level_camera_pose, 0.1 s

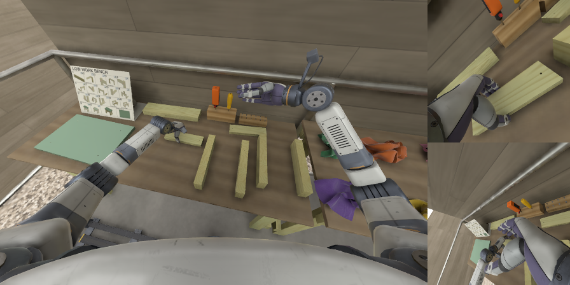R 99 283 447, -99 11 -1, 3 37 93, 85, tips 15 -3 125, 21 97 126, 4 97 125, -13 97 122, -27 96 106. L -198 659 560, 0 100 0, -27 0 -96, 57, tips 16 -11 125, 20 -83 125, 4 -83 125, -13 -83 121, -28 -81 109. Base. Head 0 52. Camera 684, 0 79 62, 100 0 0
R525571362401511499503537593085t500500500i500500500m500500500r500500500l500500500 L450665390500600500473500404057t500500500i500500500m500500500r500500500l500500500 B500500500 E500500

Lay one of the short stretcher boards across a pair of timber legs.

R525571362401511499503537593086m500501500l500502500 L450656390500600500473500404042t503448481i499533492m501519496r500507499l500504500 E499500
